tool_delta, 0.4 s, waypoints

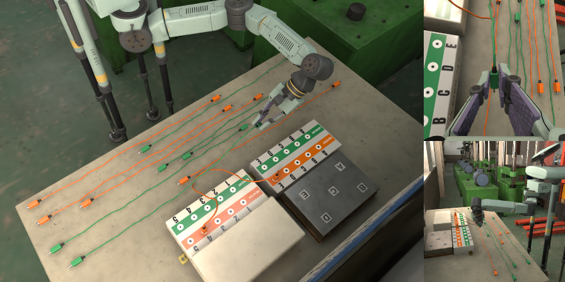R 168 891 607, -54 82 -21, -62 -22 76, 13. Base. Camera 1009, 1 86 52, 100 -1 0

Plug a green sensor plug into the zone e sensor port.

R528505483493547482487
